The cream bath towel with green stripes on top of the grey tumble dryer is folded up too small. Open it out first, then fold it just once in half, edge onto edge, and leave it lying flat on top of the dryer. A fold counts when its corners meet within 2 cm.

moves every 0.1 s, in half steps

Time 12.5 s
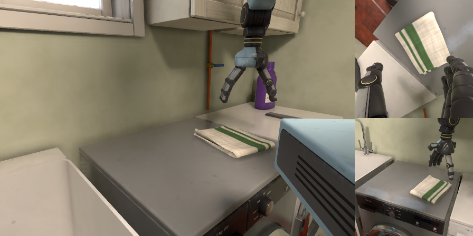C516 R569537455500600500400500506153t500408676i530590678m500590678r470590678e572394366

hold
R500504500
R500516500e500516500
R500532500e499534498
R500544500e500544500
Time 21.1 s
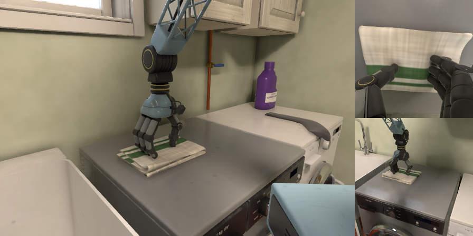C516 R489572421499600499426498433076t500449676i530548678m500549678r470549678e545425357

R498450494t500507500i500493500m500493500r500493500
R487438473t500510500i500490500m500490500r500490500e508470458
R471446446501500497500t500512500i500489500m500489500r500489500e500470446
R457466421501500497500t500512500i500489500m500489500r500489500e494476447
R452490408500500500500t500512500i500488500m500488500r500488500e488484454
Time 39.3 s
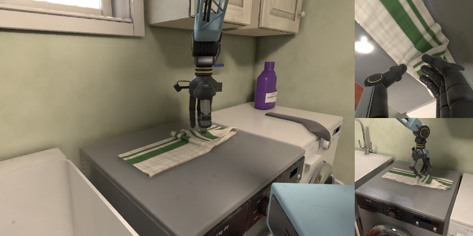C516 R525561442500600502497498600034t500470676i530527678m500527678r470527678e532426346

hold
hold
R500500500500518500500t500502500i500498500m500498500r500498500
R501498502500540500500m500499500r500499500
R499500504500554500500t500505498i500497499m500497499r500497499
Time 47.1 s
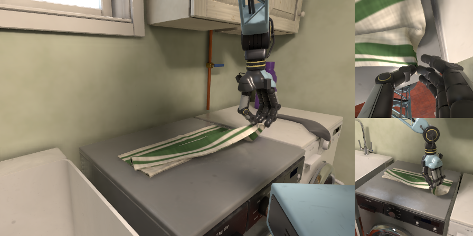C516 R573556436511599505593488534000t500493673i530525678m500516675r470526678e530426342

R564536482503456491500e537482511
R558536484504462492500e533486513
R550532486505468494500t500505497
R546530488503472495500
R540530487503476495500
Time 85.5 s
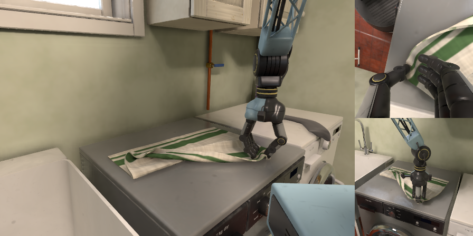C516 R571575417501600499414502552017t500480676i530518678m500520678r470520678e564413349

Rt500505500i500495500m500496500r500496500
Rt500505500i500495500m500496500r500496500
Rt500505500i500495500m500496500r500496500
Rt500505500i500495500m500496500r500496500
Rt500505500i500494500m500496500r500496500
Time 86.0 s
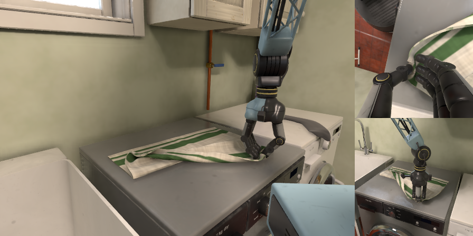C516 R571575417501600499414502552005t500486676i530511678m500514678r470515678e564413349

Rt500505500i500494500m500496500r500495500
Rt500506500i500494500m500495500r500495500
Rt500507499i500495499m500494499r500495500
Rt500502499m500498499r500495500
Rr500495500
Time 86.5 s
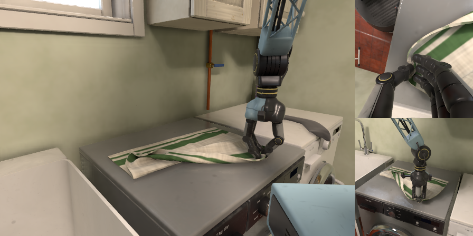C516 R571575417501600499414502552003t500488678i530504678m500514679r470509678e564413349

Rr500495500
Rt500505498m500497499r500499499
Rt500509497i500497499m500495499r500498499
Rt500512495i500496498m500493498r500497498
Rt500513494i500496498
Rm500492497
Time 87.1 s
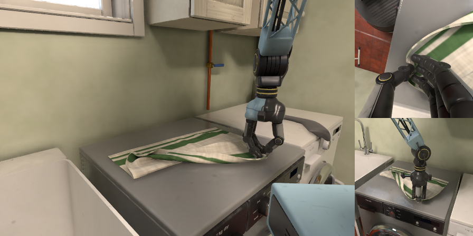C516 R571575417501600499414502552002t500491676i530500676m500515679r470504677e564413349

hold
Rt500511495
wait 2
R500484506500504500500
R500464513502510499500
R501440525502518499500
R502422539501524502500
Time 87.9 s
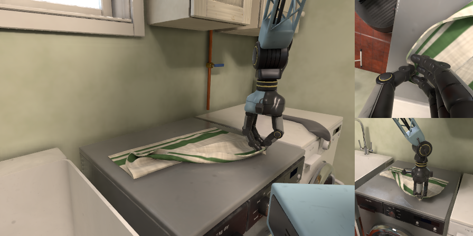C516 R571567420501600500418501558002t500491676i530500676m500516679r470503677e565411345

R498408555501532502500e500488473
R492406568500542500500
R476420583500550500500
R465440597500554500500
R455466604500556500500
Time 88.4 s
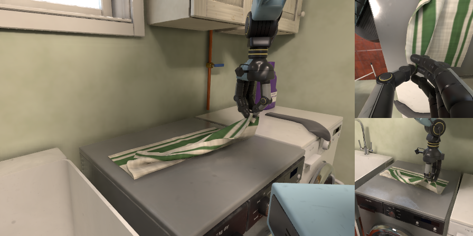C516 R567545439500600499447501585001t500492676i530500676m500517679r470503677e561411344

R449486604502558499500e436554562
R448512596502554499500e432562563
R450530581503548501500
R455544564506542505500
R464550551509536508500
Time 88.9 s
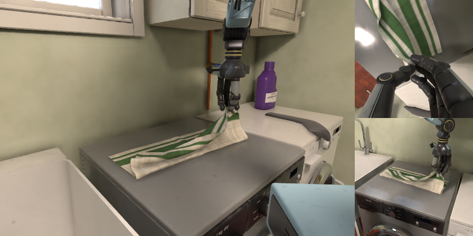C516 R553549462499600500492500600001t500493675i530500676m500517679r470503677e545426360

R469552541506530505500
R473548534500526500500
R481530521499516498500
R494510506
hold
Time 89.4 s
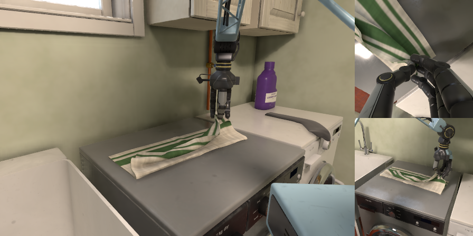C516 R547558470499600502511499599001t500493675i530500676m500517679r470503677e539435367

hold
hold
hold
hold
R500506506498510501500
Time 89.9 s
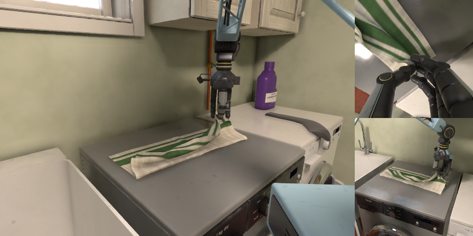C516 R547558470499600502511498599001t500493675i530500676m500517679r470503677e540435367

R500510513496520501500
R502514518494528502500
R502514518492532502500e487534527
R500516519492532502500e486536529
R498516521494532502500
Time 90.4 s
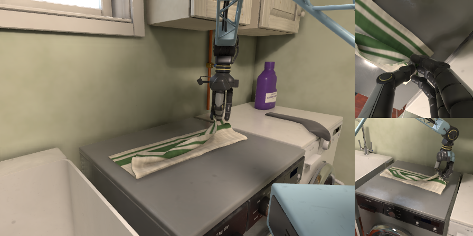C516 R547561474497600497535504593001t500493675i530499676m500517679r470503677e537442373

R502514520494534502500
R502514518492534502500
R499514517494530502500
R500512515496524501500
R500504508499514503500
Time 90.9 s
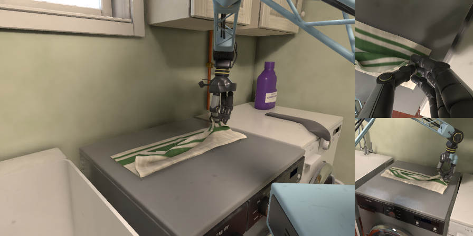C516 R547565479494600492560510579001t500493675i530499676m500517679r470503677e536450379

hold
R500500500
hold
hold
Rt500503497i500504501m500493497r500503500
Rt500491500i500515502m500501498r500513501
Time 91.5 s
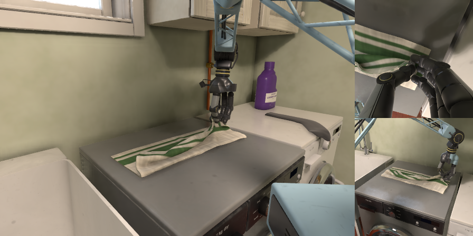C516 R547565479493599492562510578001t500493675i530500676m500517679r470503676e536450380

Rt500481501i500518502m500507499r500521502
Rt500480501i500515500m500509499r500517501
Ri500515501r500512501
Rt500493500m500504500
hold
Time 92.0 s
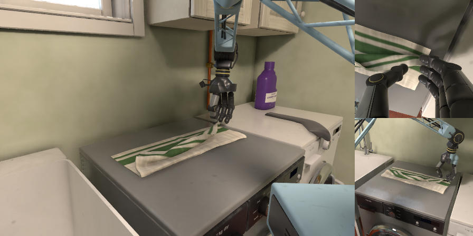C516 R547565479493599492562510578029t500473676i530523678m500525678r470525678e536450380

Rr500501500
Ri500501500
hold
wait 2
R503488501505498503500
R505472503514494506500
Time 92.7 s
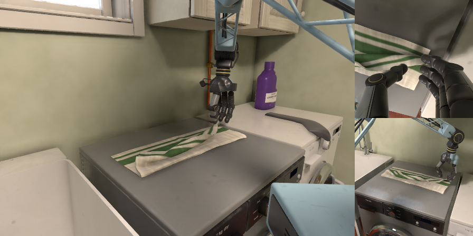C516 R547564480492600495561509579030t500472676i530525678m500525678r470526678e537449379

R506464498520488504500
R505464494523482499500e500452452
R500472494522482495500
R500478494517484495500
R503486497511490496500
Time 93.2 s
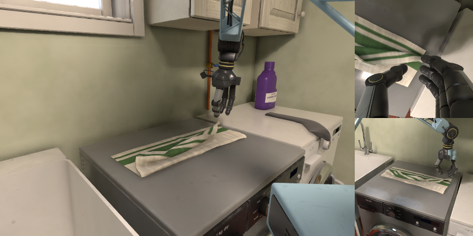C516 R548556479493599512548493587030t500472676i530525678m500525678r470526678e538437369

hold
hold
hold
R474504477497486499500
R446508454495474497500
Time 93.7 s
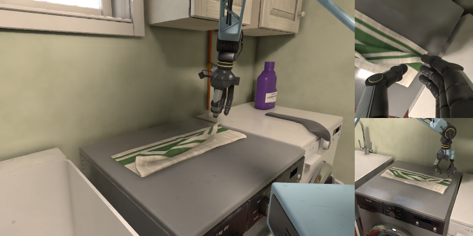C516 R544557475492599511542493591030t500472676i530526678m500525678r470526678e538435366

R426508439494466495500
R422508432493462492500e472488458
R422504430498460492500e474482450
R417500430501458497500e485474446
R419500429501458497500
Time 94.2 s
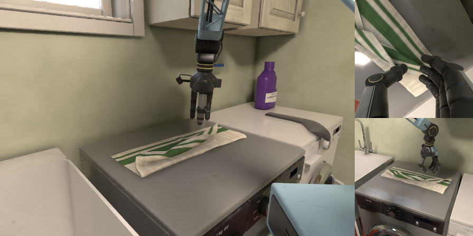C516 R523558457494600508506493600030t500472676i530526678m500525678r470526678e533430354

R419500429498458494500
R410500426493456490500
R407498422488454489500
R403500419491452492500e475496460
R405502417497452497500e481490453
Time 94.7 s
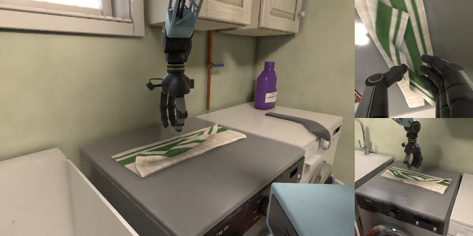C516 R499558435500600502463499593030t500472676i530526678m500525678r470526678e528427342

R404508415500452500500e486490456
R410518419500454500500e487496466
R420526431498458501500e484502476
R434528443498466501500
R463520468499482503500
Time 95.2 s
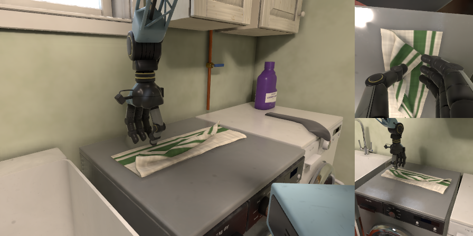C516 R477564416500600501431499573030t500472676i530526678m500525678r470526678e523427333

hold
hold
R503498501500500500500
hold
hold
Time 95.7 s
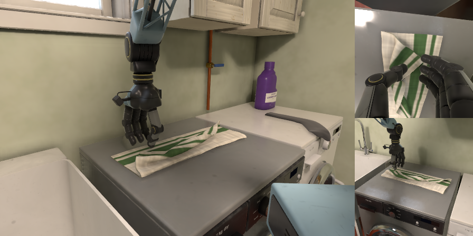C516 R477564416499600501431499572030t500472676i530526678m500525678r470526678e523427333

hold
hold
R498512501505496496500
R496524501510492491500
R496530499511492488500
R496526499510494491500
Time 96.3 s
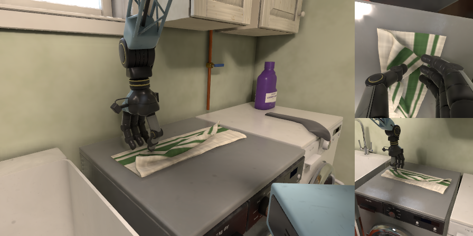C516 R476568416504600506428499569030t500472676i530526678m500525678r470526678e519430331

R498522501506496494500
R500522500503496497500
R500518500
R502512499
R500506500
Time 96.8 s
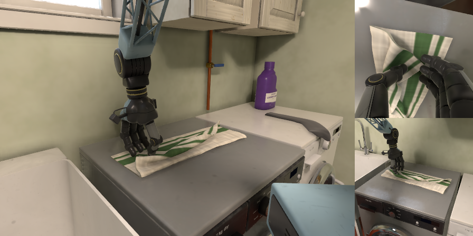C516 R476573416507599510426499567030t500472676i530526678m500525678r470526678e515432331

hold
hold
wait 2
R502502499
hold
hold
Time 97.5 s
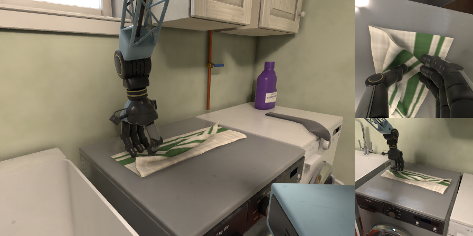C516 R476574416507599510426499567030t500472676i530525678m500525678r470526678e515432331

R500500500
hold
hold
hold
R500502500
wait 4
R500502500t500501501
hold
hold
Rm500500501
Ri500501500
Rt500505501m500497501
Rt500510497m500494498
Rt500510497m500493498
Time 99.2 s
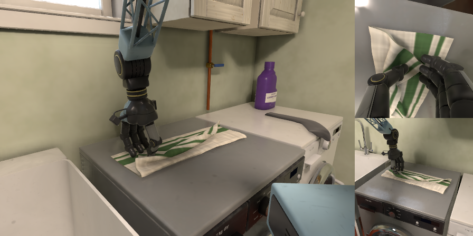C516 R476574416507599510426499567024t500476677i530526678m500523678r470526678e515433331

Rt500510497m500494498
Rt500509498m500494498
Rt500508498m500494498
Rt500508498m500494498
Rt500508498m500494498
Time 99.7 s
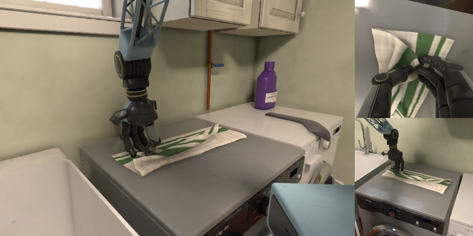C516 R476574416507599510426499567005t500488673i530525678m500516676r470526678e515433331

Rt500508498m500494498
Rt500508497
Rt500508497
Rt500509497
hold
Rm500494498
R500492500t500508496
R499482498498498501500
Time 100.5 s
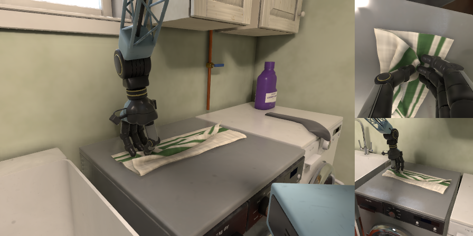C516 R476573416507599510426499567003t500492674i530526678m500518676r470526678e515432331

R497472497493492504500m500494498
R497464497490490507500
R497458499488488508500e532480515
R495460497488488508500
R497476497491492505500
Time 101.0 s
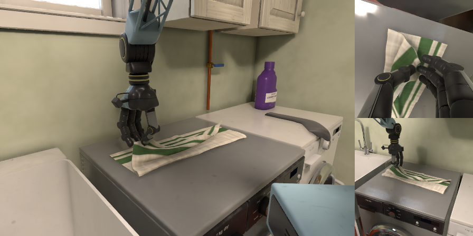C516 R475564415500600501420500559003t500492673i530526678m500518677r470526678e523427334

R500492500
hold
R500500500
hold
hold
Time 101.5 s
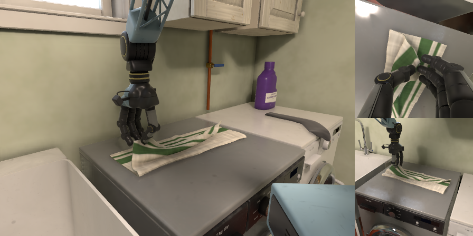C516 R475563415500600500419500559003t500492673i530526678m500518677r470526678e523427335

R501484491501492502500
R501464483501482504500
R502448479504474505500
R499446477504470505500
R493452479502468508500
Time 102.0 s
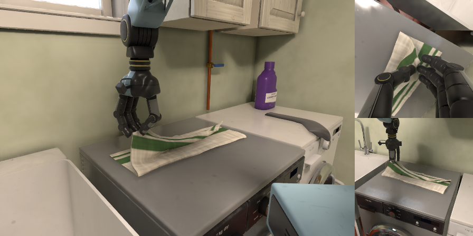C516 R475553410496600502409495541003t500493673i530526678m500519677r470526678e531420331

R486458483502468508500
R481472491502468508500
R474484498502470508500
R472494505500474508500e503502510
R475500506500478508500
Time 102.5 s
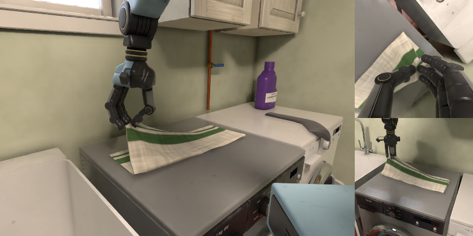C516 R468547409488599502402488515002t500493672i530526678m500519677r470526678e537417331

R484502503
R497500503501496502500m500494498
hold
hold
hold
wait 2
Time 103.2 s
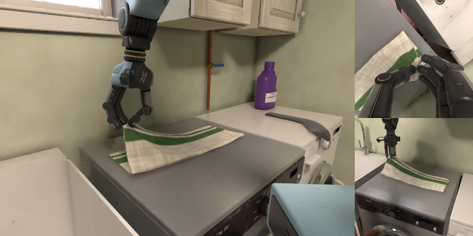C516 R467548409486599501402486511003t500493672i530526678m500519677r470526678e537417332

R488518510501500504500
R479536521500500508500
R476546524500500508500
R477544522501500510500
R478542517501500510500
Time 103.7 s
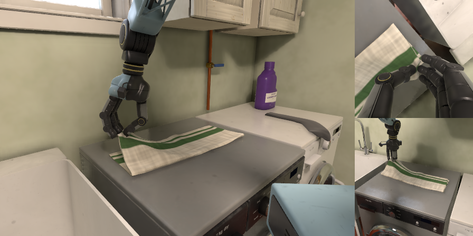C516 R461557414480598502403480511002t500494672i530526678m500519677r470526678e534422339

R483542518500500508500
R481540514502500508500
R485536511502500508500
R491522505
R499508503
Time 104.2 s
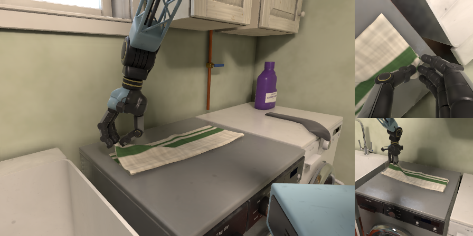C516 R457566417475597503404475511002t500494672i530526678m500519677r470526678e531427346

R499500498501500502500
hold
hold
R500498500m500501500
Rm500505501
Rm500506501
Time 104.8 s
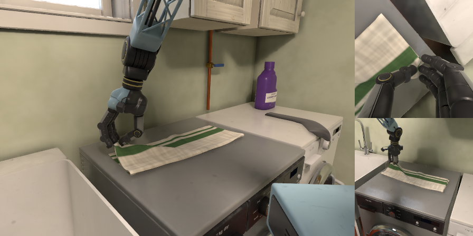C516 R457566417474597503404474511004t500496671i530526678m500523678r470526678e532426346

Rm500505501
Rm500505501
Rm500505501
Rm500505500
Rm500504500
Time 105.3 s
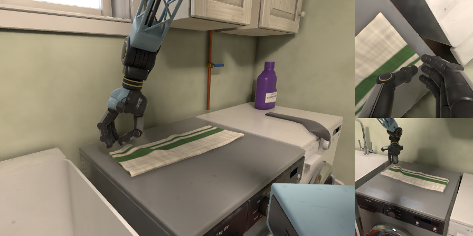C516 R457566417474597503404474510009t500498670i530526678m500531679r470526678e532426346

Rm500504500
Rm500505500
Rm500505500
Rm500505500
Rm500505500
R500496500499500498500t500480506i500495500m500485499r500496500
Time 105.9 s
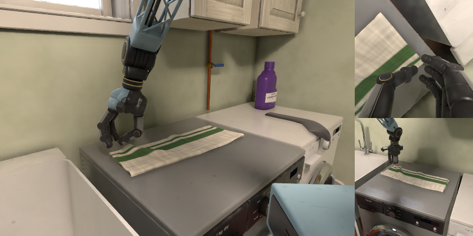C516 R457566417474597503404474511017t500498670i530526678m500538679r470526678e532426346

R496482501500500494500t500475506i500499500m500487499r500499500e484502484
R492470500498500488500t500474505i500503500m500493499r500503500e475504474
R485470500498500480500t500480502i500508500m500504500r500508500
R482476503497500471500t500484500i500511500m500509500r500511500
R482482503497500471500t500490500
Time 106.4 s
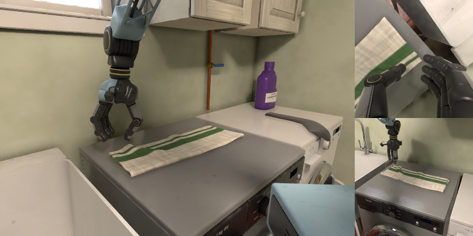C516 R454559418491600501401491511043t500466676i530533678m500532678r470532678e524429340

R486484502497500476500
R494490502499500484500
R496498499500500494500
hold
hold
